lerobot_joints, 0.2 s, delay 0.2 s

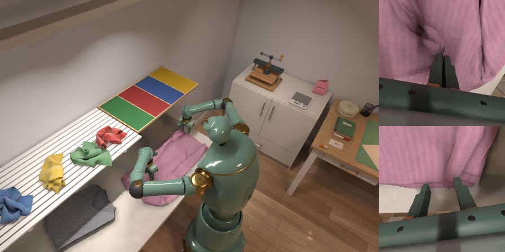R joints 98 50 -92 103 117 -102 -15, 522 -248 828, 0 0 -100, 98 17 0, 42. L joints 109 50 -106 111 130 -101 -5, 446 232 836, -21 0 -98, -97 9 21, 3. Torso joints 214. Base. Camera -234 966 2302, 37 -61 -70, -81 -58 8
{"right_j1.pos": 97.9, "right_j2.pos": 49.7, "right_j3.pos": -92.0, "right_j4.pos": 102.9, "right_j5.pos": 116.5, "right_j6.pos": -102.2, "right_j7.pos": -14.7, "right_grip.pos": 38, "left_j1.pos": 108.7, "left_j2.pos": 50.4, "left_j3.pos": -105.7, "left_j4.pos": 111.4, "left_j5.pos": 130.3, "left_j6.pos": -100.7, "left_j7.pos": -5.0, "left_grip.pos": 2, "t1.pos": 214.1, "forward.pos": 0.0, "left.pos": 0.0, "turn_left.pos": 0.0}

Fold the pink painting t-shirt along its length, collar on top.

{"right_j1.pos": 94.2, "right_j2.pos": 48.1, "right_j3.pos": -91.8, "right_j4.pos": 99.7, "right_j5.pos": 112.2, "right_j6.pos": -99.0, "right_j7.pos": -17.3, "right_grip.pos": 27, "left_j1.pos": 108.7, "left_j2.pos": 50.3, "left_j3.pos": -105.7, "left_j4.pos": 111.3, "left_j5.pos": 130.4, "left_j6.pos": -100.8, "left_j7.pos": -5.1, "left_grip.pos": 0, "t1.pos": 214.1, "forward.pos": 0.2, "left.pos": 0.0, "turn_left.pos": 0.0}
